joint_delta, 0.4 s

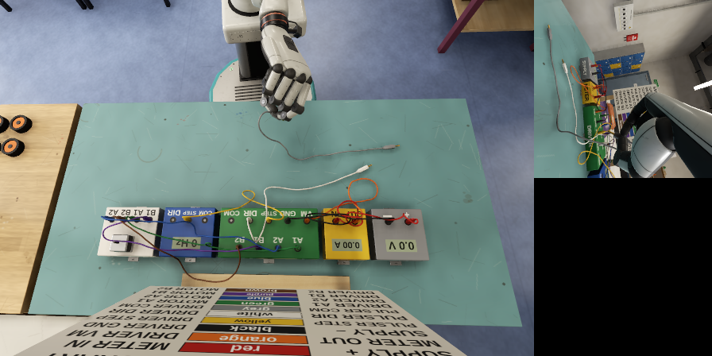R joints -9 -5 142 27 -36 -48, 630 33 183, 64 -42 -64, 74 56 37, 0, tips 25 54 154, 26 78 157, 9 64 89, -14 61 79, -31 59 72. Torso joints 495. Base. Camera 984 15 774, -32 -2 -95, 8 100 -5

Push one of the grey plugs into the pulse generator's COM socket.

R616532496334447508501t501511494i502490495m500500500r500500499l501500501
